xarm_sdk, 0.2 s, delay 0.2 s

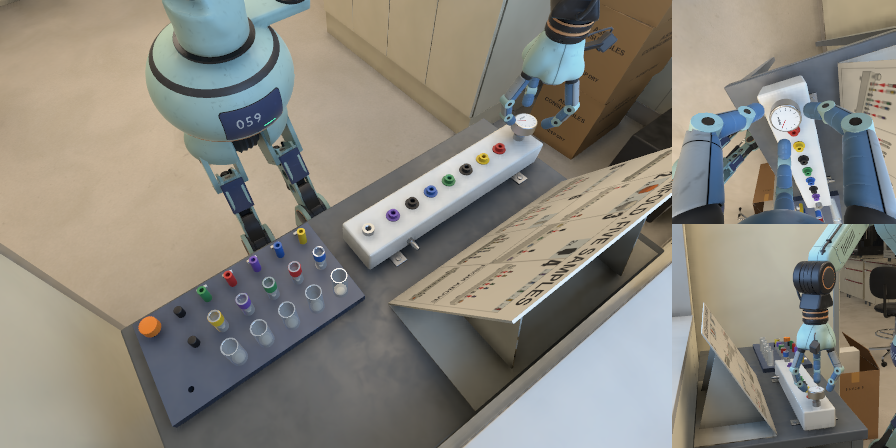R 465 369 97, 0 0 -100, 69 -73 0, 52, tips 0 -34 146, 30 16 146, -29 17 146. Base. Camera 746 -203 592, -48 27 -83, 56 83 -5
arm.set_servo_cartesian([464.7, 369.2, 97.4, -179.9, 0.1, 43.3])
arm.set_gripper_position(310)
arm.move_thumb(0.0, -33.9, 146.1)
arm.move_index(29.7, 16.4, 146.4)
arm.move_middle(-29.1, 17.5, 146.3)
base.move(0.0, 0.0, 0.0)

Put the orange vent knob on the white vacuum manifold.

arm.set_servo_cartesian([464.2, 367.9, 104.2, -179.9, 0.1, 44.8])
arm.set_gripper_position(276)
arm.move_thumb(0.0, -29.9, 146.1)
arm.move_index(25.7, 14.4, 146.4)
arm.move_middle(-25.1, 14.5, 146.3)
